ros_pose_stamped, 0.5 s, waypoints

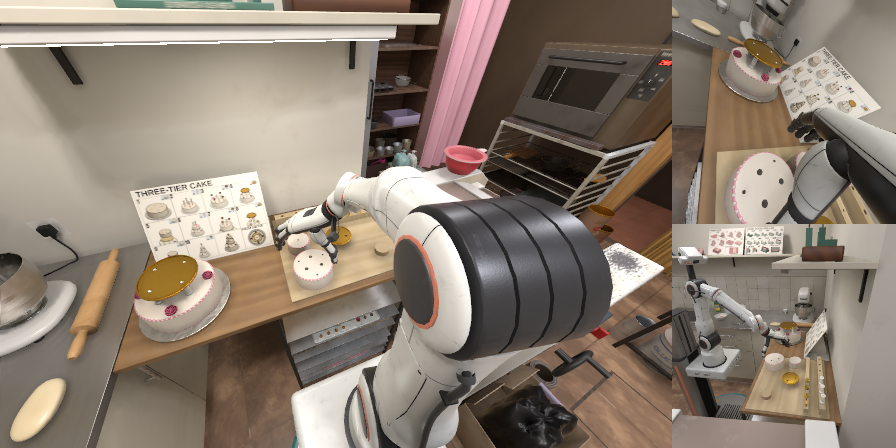R 512 46 1036, 2 2 -100, 62 78 3, 136, tips 21 -29 167, 30 162 168, 6 163 170, -18 164 165, -40 160 137. Base. Camera 20 127 1599, 70 -26 -66, -35 -94 0
pose: {position: {x: 0.5122, y: 0.0456, z: 1.0358}, orientation: {x: 0.328, y: 0.945, z: 0.012, w: 0.005}}
gripper: {position: 0.1363}
thumb: {thumb_x: 0.0213, thumb_y: -0.0288, thumb_z: 0.1669}
index: {index_x: 0.0300, index_y: 0.1618, index_z: 0.1684}
middle: {middle_x: 0.0061, middle_y: 0.1628, middle_z: 0.1696}
ring: {ring_x: -0.0181, ring_y: 0.1635, ring_z: 0.1646}
little: {little_x: -0.0398, little_y: 0.1597, little_z: 0.1369}
base: {forward: 0.0000, left: 0.0000, turn_left: 0.000}

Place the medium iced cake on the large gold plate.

pose: {position: {x: 0.5098, y: 0.0282, z: 1.0169}, orientation: {x: 0.321, y: 0.947, z: 0.003, w: 0.001}}
thumb: {thumb_x: 0.0212, thumb_y: -0.0288, thumb_z: 0.1669}
index: {index_x: 0.0301, index_y: 0.1625, index_z: 0.1683}
middle: {middle_x: 0.0061, middle_y: 0.1629, middle_z: 0.1696}
ring: {ring_x: -0.0180, ring_y: 0.1628, ring_z: 0.1645}
little: {little_x: -0.0397, little_y: 0.1598, little_z: 0.1370}
base: {forward: 0.0000, left: -0.0002, turn_left: 0.000}
